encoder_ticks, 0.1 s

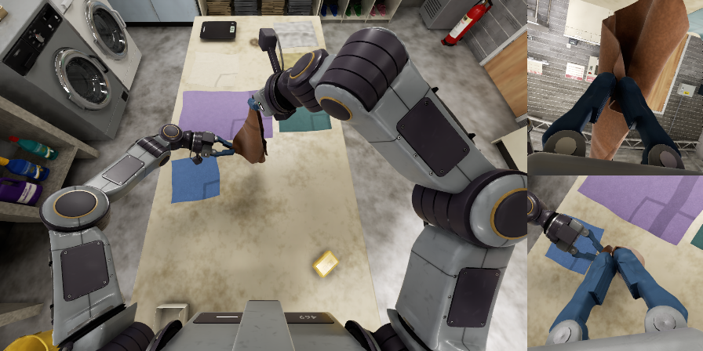R joints 120 13 92 68 64 -12 112, 516 18 1219, 49 51 -71, 71 -70 0, 0. L joints 96 34 50 63 -18 -58 -90, 510 110 1014, 1 -91 -41, 100 1 0, 1. Torso joints 512. Base. Head 0 69. Camera 216 0 1529, 36 0 -93, 0 -100 0
3414,2191,3093,2824,2772,1907,3317,0,3145,2429,2616,2769,1843,1385,1026,1,512,0,0,2048,2049,2830

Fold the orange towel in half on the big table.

3414,2191,3093,2824,2772,1907,3317,0,3145,2429,2616,2769,1843,1385,1026,0,512,0,0,2048,2050,2830
